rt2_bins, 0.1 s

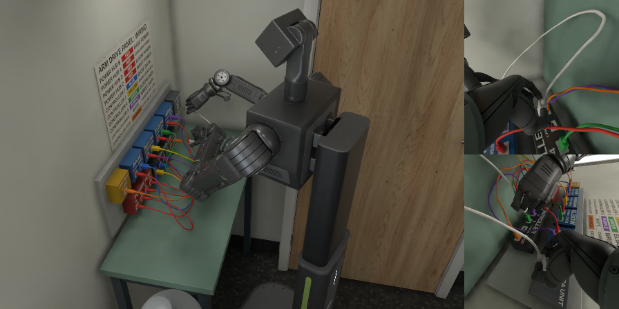R 637 -226 1043, 72 7 -69, -13 99 -4, 6, tips 15 26 91, 15 51 92, 6 38 53, -8 36 46, -18 35 43. L 557 -138 957, 71 28 -65, -36 93 0, 6, tips 14 -26 90, 16 -51 93, 5 -38 53, -9 -36 46, -19 -35 42. Base. Camera -384 962 1975, 45 -66 -60, -83 -56 0

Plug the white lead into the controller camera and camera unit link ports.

0 131 128 128 128 132 138 255 128 128 128 128 128 128 128 128 128 128 128 128 128 128 128 136 131 123 126 134 126 255 128 128 128 128 128 128 128 128 128 128 128 128 128 128 128 128 128 128
